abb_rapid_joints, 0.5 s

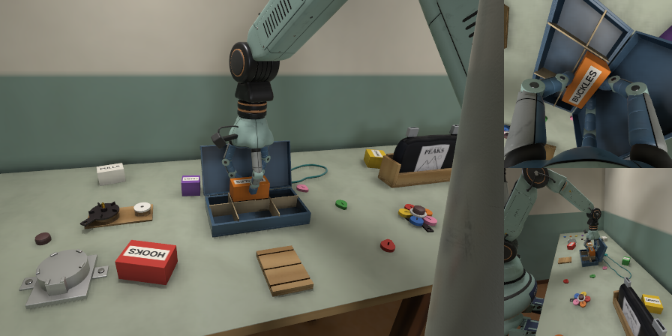R joints -14 19 99 -2 53 17, 452 116 66, -4 1 -100, 100 -5 -4, 36, tips 0 -31 147, 16 16 143, -17 16 143. Torso joints 155. Base. Camera -95 313 386, 84 -31 -44, -33 -94 4
MoveAbsJ [-13.5,19.2,98.8,-1.5,53.2,17.1], vmax, fine, tool0;
g_MoveTo 35.6;
Set_thumb [0.0,-31.5,146.8];
Set_index [16.2,15.9,143.4];
Set_middle [-17.0,15.9,143.3];
Set_torso [155.0];
Set_base [0.0,0.0,0.0];

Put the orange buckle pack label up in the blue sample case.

MoveAbsJ [-13.5,19.5,99.1,-1.6,52.5,17.2], vmax, fine, tool0;
g_MoveTo 20.8;
Set_thumb [0.0,-13.3,140.1];
Set_index [8.8,5.6,138.7];
Set_middle [-10.1,5.5,139.0];
